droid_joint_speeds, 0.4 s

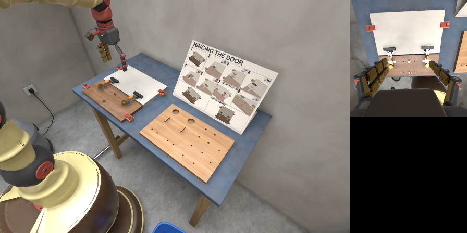R joints -22 2 20 88 0 69 21, 531 199 163, 0 0 -100, 0 -100 0, 120. Torso joints 58. Base. Camera 127 -486 642, 52 40 -76, 63 -78 2

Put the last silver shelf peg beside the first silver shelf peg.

done
